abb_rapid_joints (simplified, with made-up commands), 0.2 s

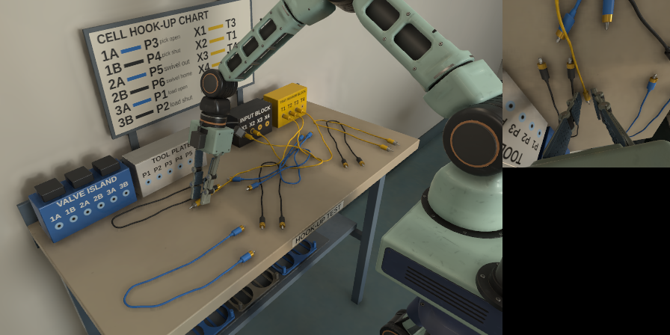R joints 11 55 30 87 -6 41 -84, 575 180 29, -3 35 -94, -100 -8 0, 25. Torso joints 413. Base. Camera -90 613 620, 61 -56 -55, -69 -72 -4
MoveAbsJ [11.3,54.9,29.8,87.4,-5.7,41.1,-83.5], v10, fine, tool0;
g_MoveTo 24.9;
Set_torso [412.8];
Set_base [0.0,0.0,0.0];

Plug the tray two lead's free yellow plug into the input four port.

MoveAbsJ [11.1,55.7,29.5,87.2,-5.8,40.5,-83.4], v40, fine, tool0;
Set_base [0.1,0.0,0.0];
